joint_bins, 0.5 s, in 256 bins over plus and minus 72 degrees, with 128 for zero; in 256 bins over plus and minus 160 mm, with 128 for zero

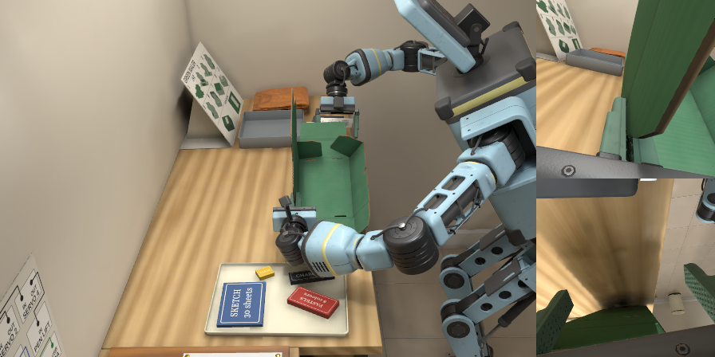R joints 108 57 -79 101 -63 69 -68, 501 -197 99, -8 64 -77, -97 -23 -9, 110. L joints 91 57 -81 81 2 59 -113, 563 211 103, 16 -99 5, -99 -16 0, 3. Torso joints 362. Base. Camera 266 1580 970, 23 -84 -50, -97 -22 -7

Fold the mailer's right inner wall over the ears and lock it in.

126 138 129 151 110 108 139 255 136 129 121 133 115 118 138 0 128 128 128 128
